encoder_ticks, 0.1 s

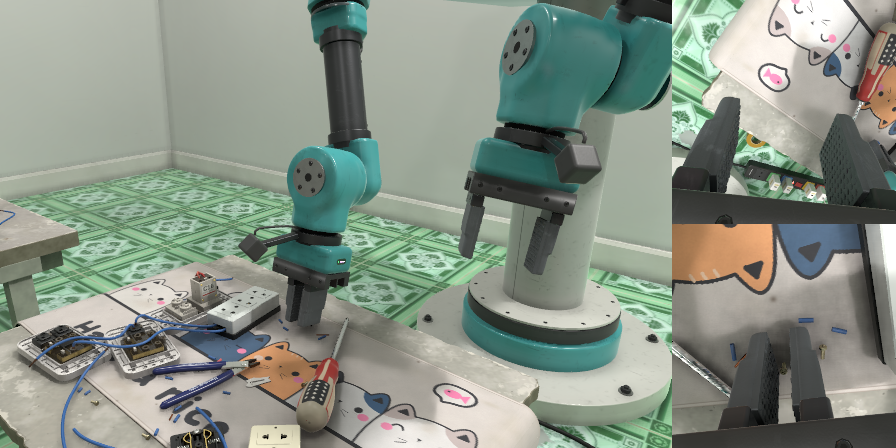R joints 4 110 60 -110 18 94, 656 -31 306, 24 3 -97, 14 -99 0, 12. L joints 21 80 97 -146 21 161, 619 233 468, 26 -2 -97, 60 -78 17, 56. Camera 1073 484 660, -64 -70 -32, -74 67 1
2093,3302,2735,794,2248,3119,12,2287,2963,3147,382,2291,3882,56

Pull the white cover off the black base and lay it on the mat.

2099,3298,2737,790,2247,3116,12,2287,2963,3147,382,2291,3882,56
